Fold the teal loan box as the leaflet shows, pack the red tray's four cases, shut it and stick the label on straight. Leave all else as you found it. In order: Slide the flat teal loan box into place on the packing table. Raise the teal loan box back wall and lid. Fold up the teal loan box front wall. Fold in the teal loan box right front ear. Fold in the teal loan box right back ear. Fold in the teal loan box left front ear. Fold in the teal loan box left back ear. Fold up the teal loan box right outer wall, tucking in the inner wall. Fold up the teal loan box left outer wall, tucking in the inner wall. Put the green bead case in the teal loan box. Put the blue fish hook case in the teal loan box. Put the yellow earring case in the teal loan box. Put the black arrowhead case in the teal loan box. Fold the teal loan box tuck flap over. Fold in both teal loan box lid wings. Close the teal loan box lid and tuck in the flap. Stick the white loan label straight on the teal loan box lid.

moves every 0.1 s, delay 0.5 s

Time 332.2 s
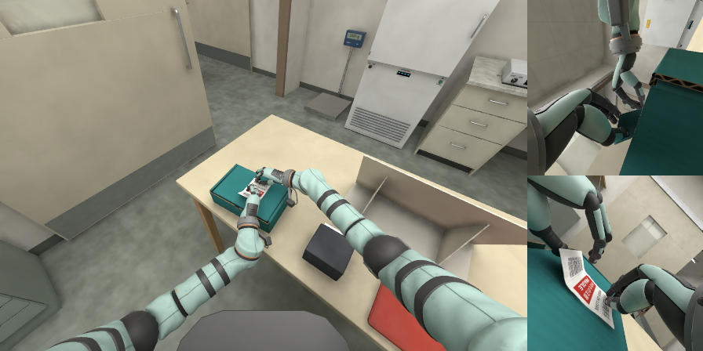C548 R498644371451582529429443542000t513535604i518547605m504547605e565605286 L489640353475550583471578444021t513479604i517444605m504446605e437624256 E500545

Rt496484503 L486495470499501499500t497504500
Rt495484503 L485496465497502497500t498498501i500501500m500501500
Rt495483503 L485503475495506494500t500495501
R501502500t495480502i500502500m500503500 L486511488492510491500t500494500i500503500m500503500
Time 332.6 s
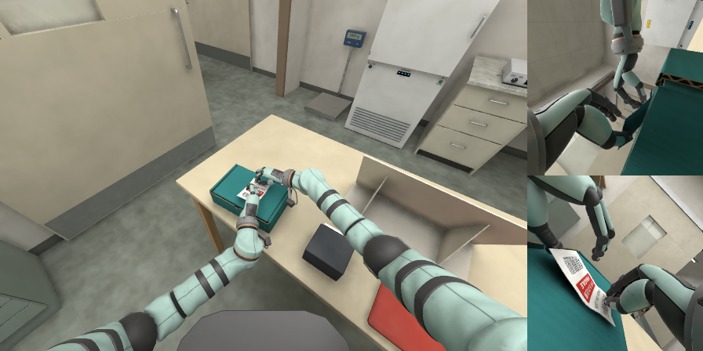C548 R498644371450582529429443542000t515535604i518547605m504547605e565605285 L488639351475550583471578444031t515485604i517441605m504441605e435625253 E500545

R502495501497502496500t496479502 L486514495490511489500t500494500e467492498
R502488501494504491500t496478502i500502500m500503500 L486513497490511489500t500495500i500503500m500503500
R501490500492505489500t497478500i500505500m500505500 L487513497490511489500t500496500
R500494499491505488500t498486500i500504500m500503500 L488514497490511489500t500496500i500504500m500504500
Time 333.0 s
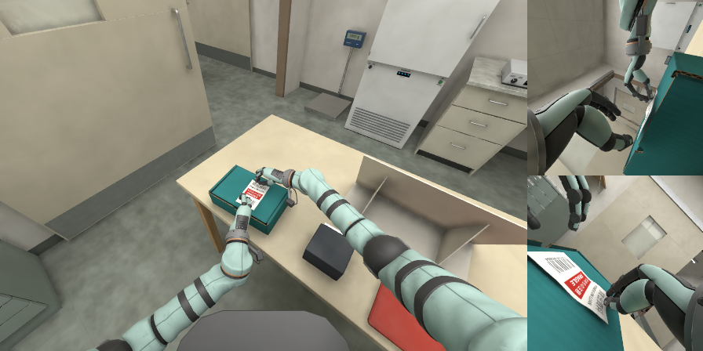C548 R498644371451582529429443541000t513534604i518547605m504547605e565605286 L482639339482555582472577442033t512486604i517440605m504441605e426626243 E500545

R500496499491505487500t500491499i500507500m500507500 L490517501491510490500t500496500
R500497499491505487500t502501499i500504500m500505500 L494520506493509491500t500496500i500505500m500504500
R500498500491506487500t503506499i500508500m500508500 L501520510496505495500t500496500m500504500
R501499501491506487500t503508499 L507517513498502499500t500496500e512503513
